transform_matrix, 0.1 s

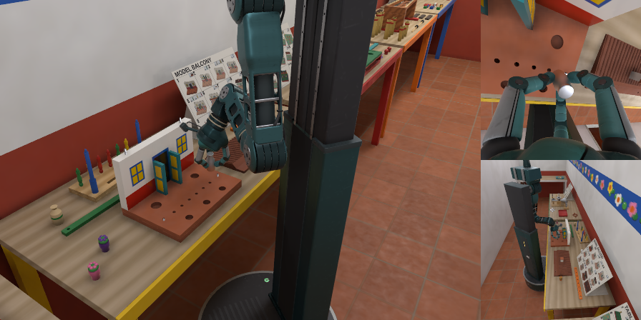R 131 -214 107, -2 -31 -95, -92 -37 14, 23, tips 0 -20 152, 18 11 151, -16 9 152. Base. Camera 424 821 774, -30 -79 -53, -94 35 0
matrix: 0.398 -0.917 -0.020 0.131 -0.874 -0.373 -0.311 -0.214 0.278 0.142 -0.950 0.107; gripper: 0.023; thumb: 0.000 -0.020 0.152; index: 0.018 0.011 0.151; middle: -0.016 0.009 0.152
base: 0.000 0.000 0.000

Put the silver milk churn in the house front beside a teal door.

matrix: 0.443 -0.896 -0.004 0.135 -0.852 -0.420 -0.312 -0.219 0.278 0.142 -0.950 0.102; gripper: 0.008; thumb: 0.000 -0.006 0.145; index: 0.006 -0.001 0.144; middle: -0.003 -0.002 0.144
